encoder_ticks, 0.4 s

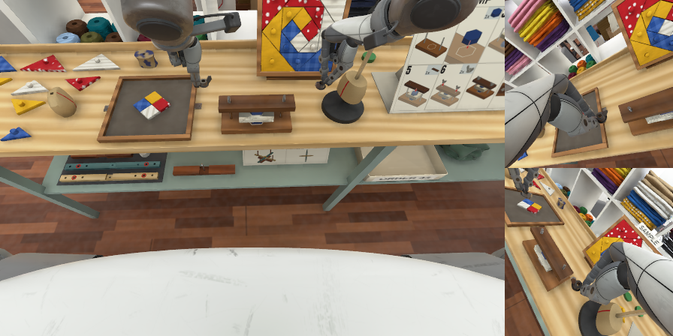R joints 94 78 -87 121 -99 48 -141, 533 -171 1047, 0 1 -100, 86 51 0, 0, tips 17 42 134, 18 56 136, 7 49 68, -11 47 60. L joints 94 57 -74 124 -113 95 -78, 520 125 1056, 1 1 -100, -96 -29 -1, 0, tips 17 -41 134, 18 -55 136, 7 -49 68, -11 -47 60. Torso joints 710. Base. Head 0 62. Camera 120 -1 1389, 47 0 -88, 0 -100 0
3113,2937,1060,3419,918,2593,449,0,17,42,134,18,56,136,7,49,68,-11,47,60,3112,2695,1207,3458,763,3134,1161,0,17,-41,134,18,-55,136,7,-49,68,-11,-47,60,710,0,0,2048,2047,2753

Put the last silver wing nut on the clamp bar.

3089,2794,1048,3351,797,2586,582,0,16,59,128,21,40,129,7,48,68,-11,46,60,3073,2712,1199,3462,706,3015,1033,0,26,-60,127,21,-39,129,7,-48,67,-11,-47,60,711,0,0,2048,2047,2752
